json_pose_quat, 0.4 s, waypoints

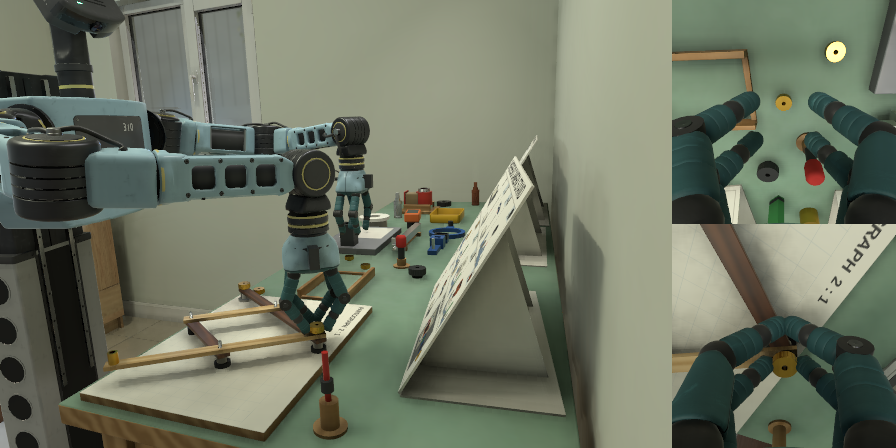R 551 -177 42, 0 0 -100, 93 37 0, 0, tips 19 -4 130, 19 6 131, -19 17 131, -19 -16 131. L 536 260 92, -1 0 -100, 21 98 0, 36, tips 19 26 131, 19 -26 131, -19 -26 131, -19 26 131. Base. Camera 743 -838 326, -22 96 -20, 98 21 -5
{"right": {"position": [0.551, -0.177, 0.042], "rotation": [0.000, 0.560, 0.828, 0.000], "gripper": 0.000, "thumb": [0.019, -0.004, 0.130], "index": [0.019, 0.006, 0.131], "middle": [-0.019, 0.017, 0.131], "ring": [-0.019, -0.016, 0.131]}, "left": {"position": [0.536, 0.260, 0.092], "rotation": [0.003, -0.107, -0.994, 0.000], "gripper": 0.036, "thumb": [0.019, 0.026, 0.131], "index": [0.019, -0.026, 0.131], "middle": [-0.019, -0.026, 0.131], "ring": [-0.019, 0.026, 0.131]}, "base": [0.000, 0.000, 0.000]}

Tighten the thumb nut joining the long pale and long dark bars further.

{"right": {"position": [0.555, -0.176, 0.043], "rotation": [0.000, 0.633, 0.774, 0.000], "thumb": [0.019, 0.007, 0.124], "index": [0.019, -0.012, 0.121], "middle": [-0.019, -0.002, 0.123], "ring": [-0.019, 0.002, 0.123]}, "left": {"position": [0.536, 0.261, 0.091], "index": [0.019, -0.025, 0.131], "middle": [-0.019, -0.025, 0.131], "ring": [-0.019, 0.026, 0.132]}}
